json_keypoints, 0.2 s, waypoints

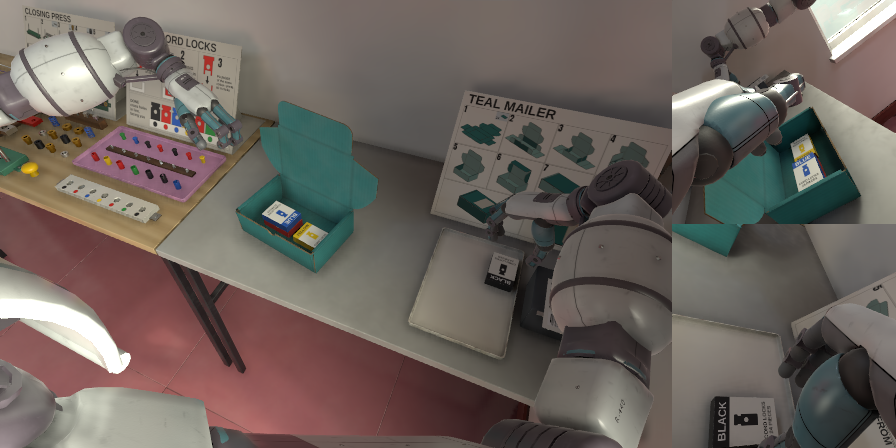R 729 -509 888, 1 -1 -100, 48 88 0, 68, tips 21 14 153, 30 102 155, 5 103 155. L 656 162 998, -5 -26 -96, 18 95 -27, 0, tips 84 -118 98, 33 -101 130, 6 -105 137. Base. Camera 109 -414 1548, 59 30 -74, 42 -90 -3
{"right": {"points": [727.9, -507.9, 1008.5, 708.0, -547.2, 888.5, 750.4, -470.0, 888.5], "thumb": [20.9, 13.7, 153.4], "index": [30.0, 101.9, 154.9], "middle": [5.5, 102.6, 154.5]}, "left": {"points": [662.2, 193.8, 1113.5, 657.8, 171.8, 995.2, 654.2, 152.9, 1000.6], "thumb": [83.6, -117.7, 98.4], "index": [32.7, -100.6, 129.7], "middle": [6.5, -105.2, 137.4]}, "base": [0.0, 0.0, 0.000]}

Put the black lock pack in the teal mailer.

{"right": {"points": [726.3, -506.6, 992.4, 715.9, -550.1, 872.8, 737.5, -465.1, 872.1], "thumb": [21.0, 13.2, 153.4], "index": [30.0, 102.3, 154.9], "middle": [5.5, 102.8, 154.6]}, "left": {"points": [662.3, 194.1, 1113.6, 657.8, 172.1, 995.3, 654.3, 153.1, 1000.7], "thumb": [83.1, -117.0, 98.4], "index": [33.1, -100.1, 129.1], "middle": [6.4, -105.8, 137.9]}, "base": [-0.1, 0.0, 0.000]}
